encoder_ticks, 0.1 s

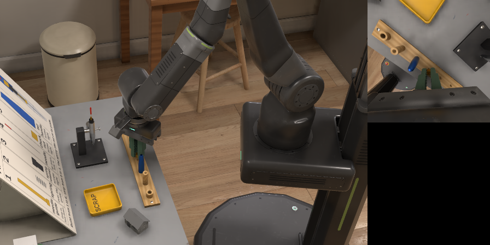R joints -29 37 104 0 39 -37, 448 140 835, 0 0 -100, 92 -40 0, 9. Torso joints 419. Camera 308 1238 1991, 2 -73 -69, -100 -7 5
1719,2473,3231,2049,2490,1622,9,419

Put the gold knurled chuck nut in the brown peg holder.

1719,2480,3231,2049,2483,1622,0,419
